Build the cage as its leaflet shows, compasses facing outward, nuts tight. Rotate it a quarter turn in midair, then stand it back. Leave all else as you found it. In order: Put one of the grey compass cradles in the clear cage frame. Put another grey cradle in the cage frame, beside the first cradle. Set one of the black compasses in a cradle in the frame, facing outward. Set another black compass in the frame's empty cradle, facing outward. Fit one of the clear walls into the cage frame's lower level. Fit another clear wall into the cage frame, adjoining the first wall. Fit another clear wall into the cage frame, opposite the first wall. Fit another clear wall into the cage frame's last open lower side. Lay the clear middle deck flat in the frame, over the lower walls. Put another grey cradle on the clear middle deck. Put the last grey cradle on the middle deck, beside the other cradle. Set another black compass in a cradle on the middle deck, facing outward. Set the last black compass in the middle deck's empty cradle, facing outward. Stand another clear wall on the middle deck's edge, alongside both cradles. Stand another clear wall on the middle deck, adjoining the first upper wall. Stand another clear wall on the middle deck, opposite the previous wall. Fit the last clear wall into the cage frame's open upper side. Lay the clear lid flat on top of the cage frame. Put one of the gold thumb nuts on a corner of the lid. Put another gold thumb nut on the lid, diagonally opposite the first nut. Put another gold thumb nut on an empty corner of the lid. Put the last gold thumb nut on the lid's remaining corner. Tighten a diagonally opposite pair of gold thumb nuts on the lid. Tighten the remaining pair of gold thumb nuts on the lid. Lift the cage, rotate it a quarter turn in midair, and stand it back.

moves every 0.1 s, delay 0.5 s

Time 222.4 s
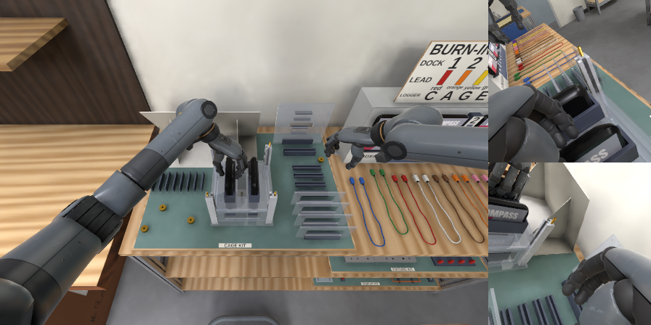C551 R571629355500600499440501580048t517515624i526579624m506580625r485579621e620533268 L487642357497598481400498508033t517478624i526429624m506429624r485429621e428596291 E499552

R492529496502516501500t500504500i500496500m500494499r500495500 L482501500501498499500
R493529496501516500500t500504500i500496500m500495499r500495500 L486502500501498500500
R493525496501515500500t500504500i500496500m500495500r500495500 L485501500501498500500
R494521496501512500500t500504500i500496500 L477504500502497500500
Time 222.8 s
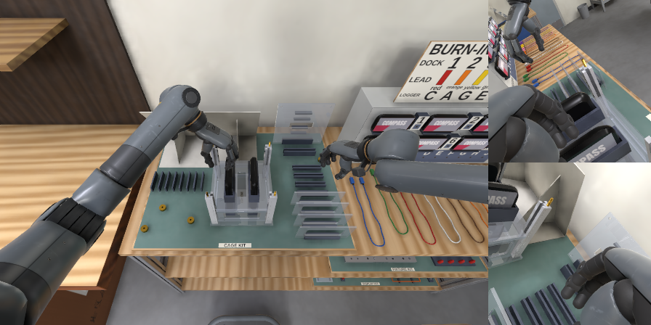C551 R568640353500600500458500591038t517519623i526574624m506574625r485573621e621544267 L478632357497599484400498504033t517478624i526429624m506429624r485429621e421595290 E499552

R495516497501509500500t500504500i500496500 L467504500503496500500
R497508498t500501500i500499500 L458505499504496500500
R499502499t501507498i500497499m500498499 L452506499504495500500
R499499500500500500500t500502500i500499500m500501500 L451506499504494499500
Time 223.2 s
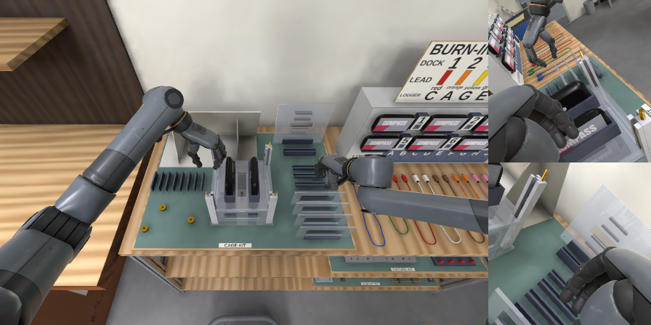C551 R565652351500600502482498598027t517524624i525569625m506567624r486567621e620559266 L470632357498599486400498500033t517478624i526429624m506429624r485429621e415595286 E499552

R500500500t500503500i500499500m500499500 L450506500505494500500
Rt500506499i500497500m500498500e500497502 L454505500505495500500
Rt500499500i500500501m500501500 L459505500504495500500
Ri500501500 L468504500503496500500
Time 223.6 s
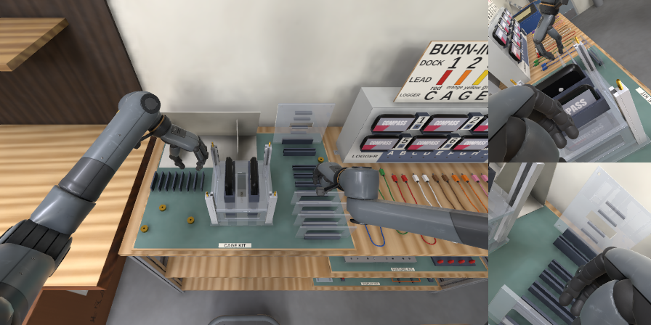C551 R563658350500600503492497600020t517527624i525565624m506564625r486565621e619567266 L455634357499600491400498495033t517478624i526429624m506429624r485429621e408596281 E499552

Rm500502500 L477503500
Ri500501500 L489501500
L497501500
hold
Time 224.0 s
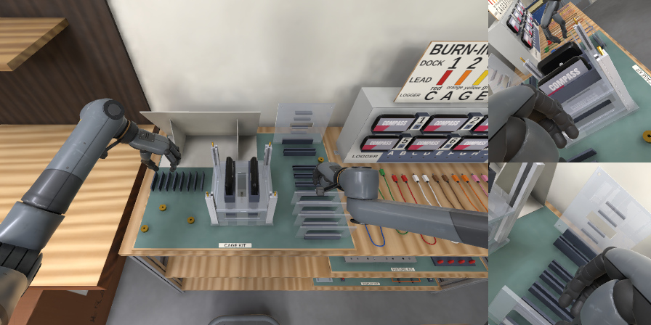C551 R563657350500600503492497600012t517533623i525562624m506562624r486565621e619567267 L434636358500600498401500486033t517478624i526429624m506429624r485429621e400596272 E499552

hold
hold
hold
hold
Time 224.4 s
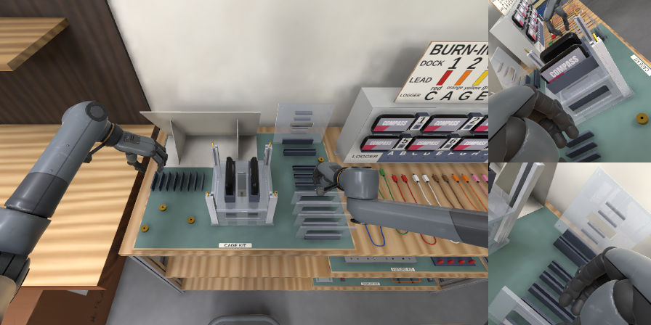C551 R563658350500600502492498600018t517530623i525564625m506564624r486565621e619566267 L426637358501600500401501483033t517478624i526429624m506429624r485429621e397595269 E499552

R499500499
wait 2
R500500500
hold
R501504500
